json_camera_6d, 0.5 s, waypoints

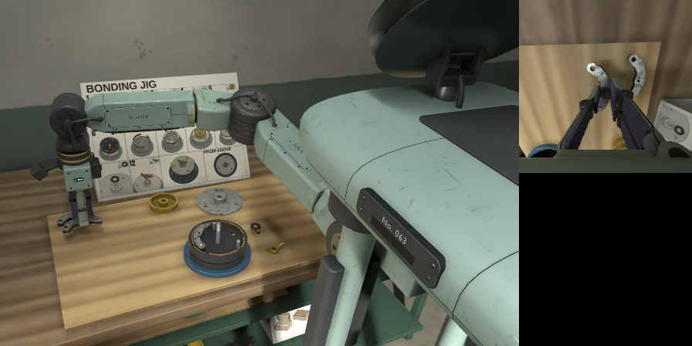R -393 94 1051, -9 85 52, -40 -51 76, 16. Base. Camera 726, 8 -85 -52
{"arm": {"position": [-0.393, 0.094, 1.051], "rotation": [-0.912, 0.143, -0.384, -0.400, -0.512, 0.760], "gripper": 0.016}, "base": [0.000, 0.000, 0.000]}

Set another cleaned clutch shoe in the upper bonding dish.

{"arm": {"position": [-0.317, 0.085, 1.026], "rotation": [-0.541, 0.402, -0.739, -0.837, -0.340, 0.429], "gripper": 0.000}, "base": [0.000, 0.000, 0.000]}
